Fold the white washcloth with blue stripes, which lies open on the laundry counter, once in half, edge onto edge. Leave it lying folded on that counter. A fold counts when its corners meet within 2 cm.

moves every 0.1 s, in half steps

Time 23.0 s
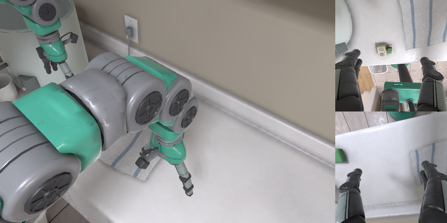C548 R503645333500600500428500570126t500425646i512574647m488574647e465557287 L422639409500600500572500430126t500575645i512426647m488426647e381553363

Lt500499500i500501500m500501500
R496502504500506500500t500506500i500494500m500494500 L503502494500506500500t500494500i500506500m500506500
R489506514500516500500t500512500i500489500m500489500 L509508486500516500500t500488500i500512500m500512500
R480514525503528500500t500511500i500489500m500489500 L516516476503528500500t500488500i500512500m500512500
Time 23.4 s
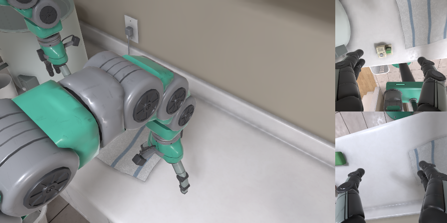C548 R502646336500600500435500576115t500434646i512565647m488565647e464557288 L423640407500600500565500424114t500566646i512435647m488435647e382553362

R471522536504540501500t500510499i500490499m500490499 L523526466503540500500t500490500i500511500m500511500
R467526541504548501500t500507500i500489500m500489500 L527534459503548500500t500493500i500511500m500511500
R466530545503550500500t500506500i500489500m500489500 L524538456504550501500t500495500i500511500m500511500
R467536544504550499500t500505500i500488500m500488500 L526540458504550501500t500495500i500511500m500511500
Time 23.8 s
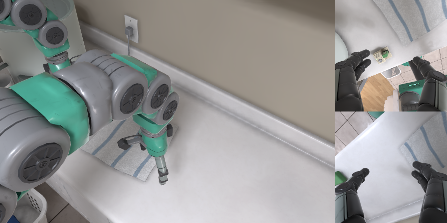C548 R494653345500600502466498594093t500443646i512553647m488553647e459559295 L429648398500600504534504406092t500557646i512448647m488448647e385555357

R467540541506550500500t500506500i500489500m500489500 L524544459503550500500t500494500i500511500m500511500
R469540539506550500500t500507500i500489500m500489500 L524550462503550500500t500493500i500511500m500511500
R470542538504550501500t500508500i500488500m500488500 L524552465503550500500t500492500i500512500m500512500
R471548534504550501500t500509500i500488500m500488500 L520556466504550499500t500491500i500512500m500512500
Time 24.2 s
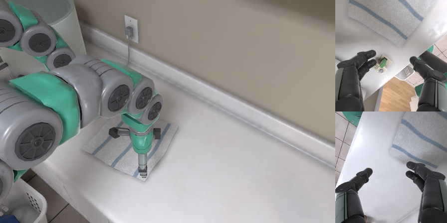C548 R487662354501600505504495600071t500451646i512539647m488539647e454563303 L434659390501600506496506400071t500549646i512461647m488461647e389558353

R476552532506550500500t500509500i500489500m500489500 L517560469504550499500t500491500i500510500m500510500
R479550527506548500500t500509500i500495500m500495500 L517560475501548499500t500491500i500505500m500505500
R483546522506544500500t500509500i500496500m500496500 L513558476500544500500t500491500i500503500m500503500
R489536517506534500500t500511500 L509548483503534500500t500489500
